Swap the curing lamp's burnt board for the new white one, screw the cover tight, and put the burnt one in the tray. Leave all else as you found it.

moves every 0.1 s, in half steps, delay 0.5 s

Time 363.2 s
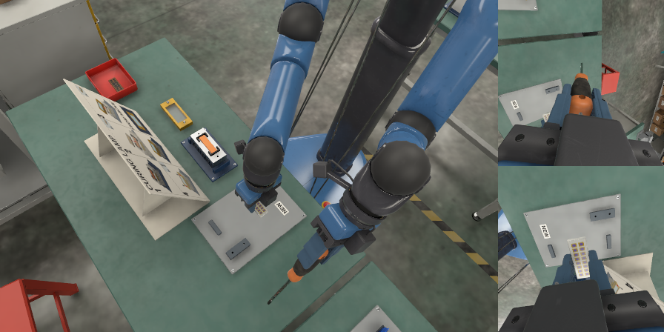C561 R511703331500600501422500437025e531633408 L532655285463587468418453468031e591653355

R478512543
R473516552
R469518558
R467518560
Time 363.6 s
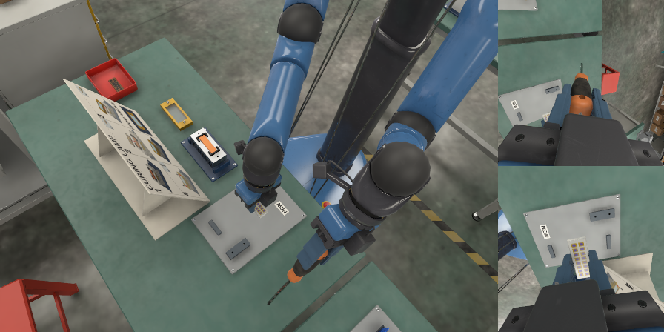C561 R511703331500600500422500437025e531635409 L532655285463587468418453468031e591653355

R465518560
R465518562
R465518562
R465518564
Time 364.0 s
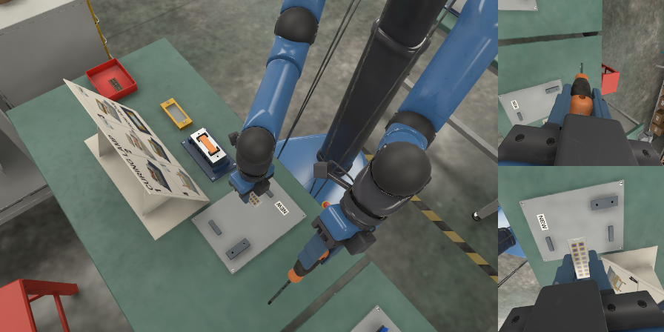C561 R505706341500600500422500437025e530644419 L532655285463587468418453468031e591653355

R465516564502502500500
R465516564
R465516564
R467516564
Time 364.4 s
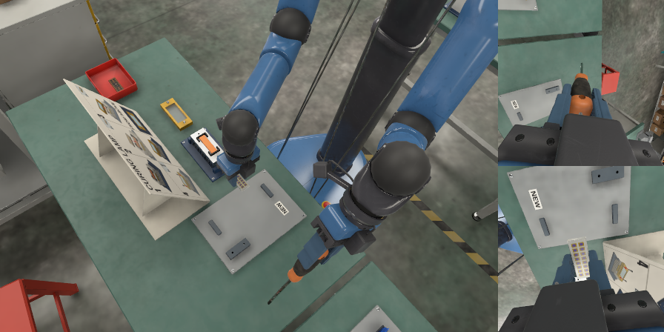C561 R498710355500600500422500437025e529652430 L532655285463587468418453468031e591653355

R467516564
R467520562
R469524556
R471526552
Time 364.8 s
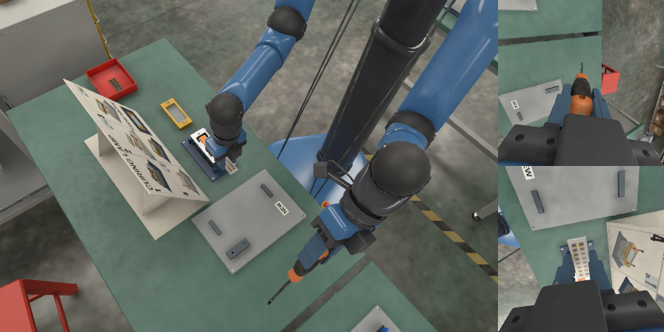C561 R490714369500600501422501438025e529658440 L532655285463587468418453468031e591653355

R474536543
R480542535
R487540525
R491530515
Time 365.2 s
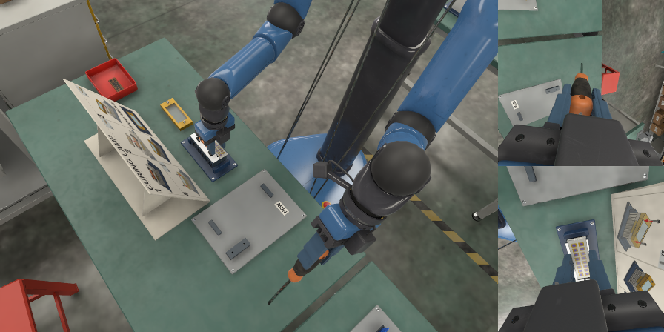C561 R483718383500600501422501438025e529661448 L532655285463587468418453468031e591653355

R496516506
R500504502
hold
hold
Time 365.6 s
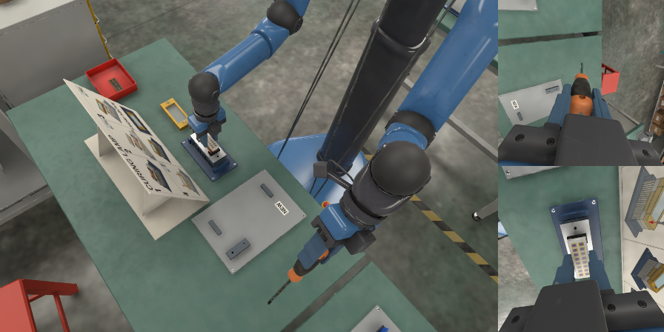C561 R477727392500600501422501438025e529662452 L532655285463587468418453468031e591653355

R500500502
R500504504
R502506504
R502506504
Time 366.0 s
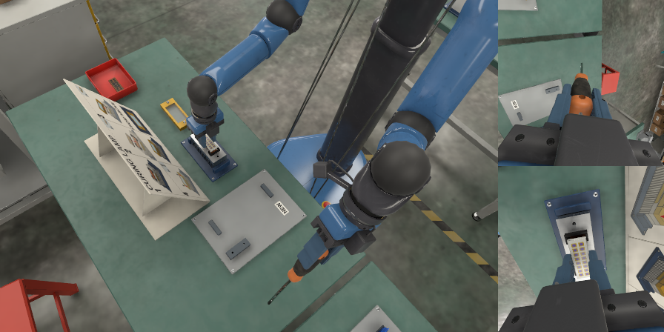C561 R477730393500600501422501438025e529662453 L532655285463587468418453468031e591653355

hold
hold
hold
R500500500
R498502500
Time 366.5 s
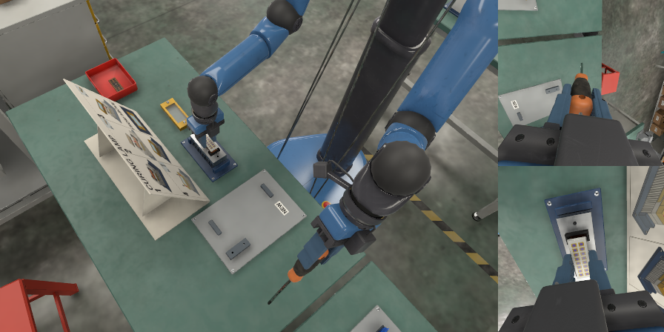C561 R477731393500600501422501438025e529663453 L532655285463587468418453468031e591653355

R498502498
hold
hold
hold
hold
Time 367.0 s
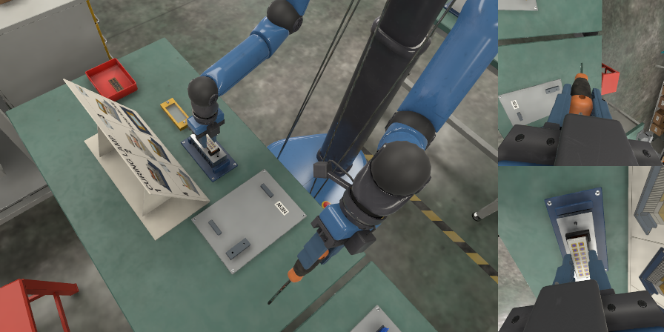C561 R477732394500600501422501438025e529662453 L532655285463587468418453468031e591653355

hold
R500500500
R500502500
R500502500
R502502500
R502502500
hold
R500502500
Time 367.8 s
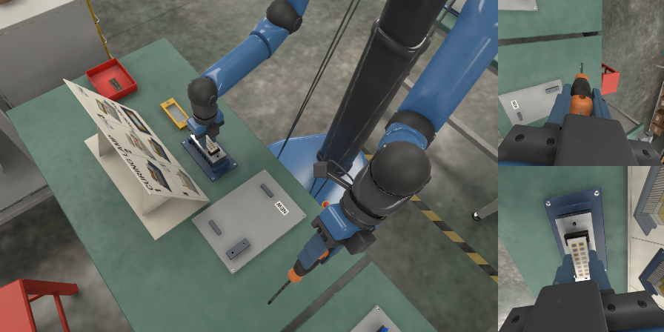C561 R476732393500600501422501438025e529662453 L532655285463587468418453468031e591653355

hold
R500502500
hold
R502502502
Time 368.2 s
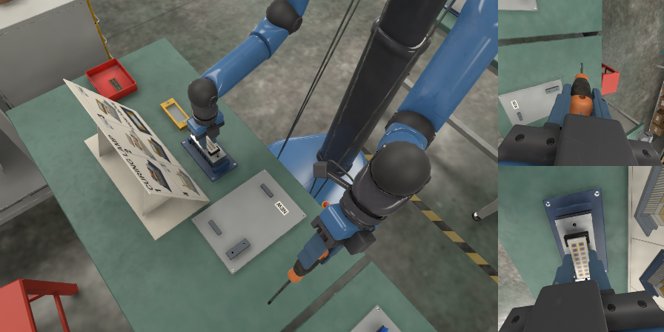C561 R477733393500600501422501438025e529662452 L532655285463587468418453468031e591653355

R502504502
hold
R500500500
hold
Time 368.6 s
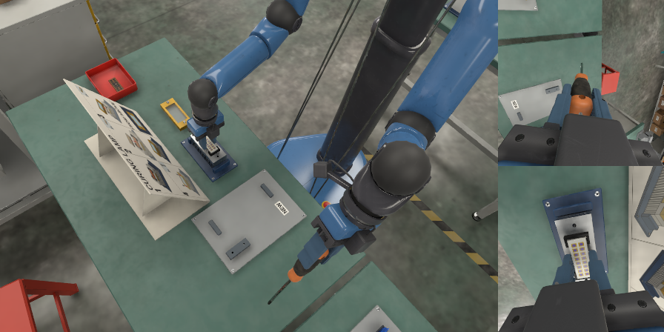C561 R477733393500600501422501438025e528662452 L532655285463587468418453468031e591653355

hold
hold
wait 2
R500500500500500500515
hold
